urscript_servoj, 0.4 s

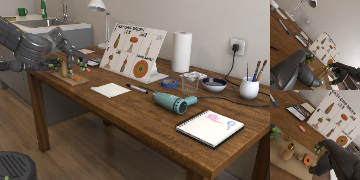R joints 42 49 -57 107 30 -67 54, 493 -232 66, 0 1 -100, 100 -1 0, 54, tips 15 12 124, 23 81 125, 6 81 126, -10 40 66, -21 39 59. L joints 0 0 -32 88 22 3 66, 449 -93 79, 37 -93 -2, -93 -37 0, 70, tips 15 -4 124, 21 -89 126, 4 -89 125, -12 -90 121, -28 -92 108. Torso joints 312. Base. Camera -193 -1395 476, 64 67 -37, 72 -69 0
servoj([0.7316, 0.8584, -0.9975, 1.8653, 0.5194, -1.1712, 0.9508]) # right
rq_move(112) # right
set_thumb([0.015, 0.012, 0.124]) # right
set_index([0.023, 0.081, 0.125]) # right
set_middle([0.006, 0.081, 0.126]) # right
set_ring([-0.010, 0.040, 0.066]) # right
set_little([-0.021, 0.039, 0.059]) # right
servoj([0.0032, 0.0013, -0.5666, 1.5389, 0.3885, 0.0443, 1.1599]) # left
rq_move(70) # left
set_thumb([0.015, -0.004, 0.124]) # left
set_index([0.021, -0.089, 0.126]) # left
set_middle([0.004, -0.089, 0.125]) # left
set_ring([-0.012, -0.090, 0.121]) # left
set_little([-0.028, -0.092, 0.108]) # left
set_torso([0.312])
set_base([0.000, 0.000, 0.0000])

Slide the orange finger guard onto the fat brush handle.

servoj([0.6848, 0.8346, -1.0112, 1.8084, 0.4657, -1.1068, 0.9586]) # right
rq_move(124) # right
set_thumb([0.015, 0.014, 0.124]) # right
set_index([0.023, 0.080, 0.125]) # right
set_middle([0.006, 0.080, 0.125]) # right
set_ring([-0.010, 0.041, 0.066]) # right
set_little([-0.021, 0.039, 0.060]) # right
servoj([0.0565, -0.0794, -0.5747, 1.4203, 0.3730, 0.0774, 1.1371]) # left
rq_move(91) # left
set_thumb([0.015, -0.009, 0.124]) # left
set_index([0.021, -0.087, 0.125]) # left
set_middle([0.004, -0.084, 0.125]) # left
set_ring([-0.012, -0.084, 0.121]) # left
set_little([-0.027, -0.087, 0.109]) # left
set_base([0.000, 0.000, 0.0001])
